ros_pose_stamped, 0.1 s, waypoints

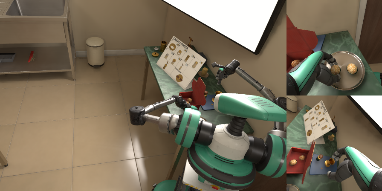R 597 79 1052, 0 0 -100, 99 12 0, 45, tips 15 17 125, 24 77 125, 7 77 126, -10 40 66, -21 39 59. L 421 153 792, -26 -38 -89, -75 66 -7, 32, tips 15 -22 124, 24 -67 125, 6 -69 126, -10 -41 61, -21 -40 55. Base. Camera -661 261 1920, 70 19 -68, 34 -94 10
right_pose: {position: {x: 0.5966, y: 0.0789, z: 1.0516}, orientation: {x: 0.662, y: 0.750, z: 0.001, w: 0.001}}
right_gripper: {position: 0.0454}
right_thumb: {thumb_x: 0.0154, thumb_y: 0.0167, thumb_z: 0.1247}
right_index: {index_x: 0.0240, index_y: 0.0773, index_z: 0.1255}
right_middle: {middle_x: 0.0066, middle_y: 0.0768, middle_z: 0.1257}
right_ring: {ring_x: -0.0101, ring_y: 0.0402, ring_z: 0.0660}
right_little: {little_x: -0.0213, little_y: 0.0387, little_z: 0.0591}
left_pose: {position: {x: 0.4207, y: 0.1534, z: 0.7920}, orientation: {x: 0.393, y: -0.889, z: 0.125, w: 0.199}}
left_gripper: {position: 0.0316}
left_thumb: {thumb_x: 0.0152, thumb_y: -0.0217, thumb_z: 0.1244}
left_index: {index_x: 0.0235, index_y: -0.0674, index_z: 0.1254}
left_middle: {middle_x: 0.0059, middle_y: -0.0694, middle_z: 0.1257}
left_ring: {ring_x: -0.0098, ring_y: -0.0407, ring_z: 0.0610}
left_little: {little_x: -0.0209, little_y: -0.0399, little_z: 0.0554}
base: {forward: 0.0000, left: 0.0000, turn_left: 0.000}

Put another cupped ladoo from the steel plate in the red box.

right_pose: {position: {x: 0.5962, y: 0.0790, z: 1.0515}, orientation: {x: 0.660, y: 0.751, z: 0.002, w: 0.002}}
right_gripper: {position: 0.0451}
right_thumb: {thumb_x: 0.0155, thumb_y: 0.0168, thumb_z: 0.1247}
right_index: {index_x: 0.0239, index_y: 0.0765, index_z: 0.1255}
right_ring: {ring_x: -0.0101, ring_y: 0.0401, ring_z: 0.0658}
right_little: {little_x: -0.0212, little_y: 0.0387, little_z: 0.0592}
left_pose: {position: {x: 0.4528, y: 0.1602, z: 0.8434}, orientation: {x: 0.430, y: -0.873, z: 0.135, w: 0.185}}
left_gripper: {position: 0.0172}
left_thumb: {thumb_x: 0.0155, thumb_y: -0.0317, thumb_z: 0.1229}
left_index: {index_x: 0.0229, index_y: -0.0636, index_z: 0.1247}
left_middle: {middle_x: 0.0059, middle_y: -0.0625, middle_z: 0.1238}
left_ring: {ring_x: -0.0097, ring_y: -0.0417, ring_z: 0.0573}
left_little: {little_x: -0.0211, little_y: -0.0408, little_z: 0.0527}
base: {forward: 0.0006, left: 0.0000, turn_left: 0.000}
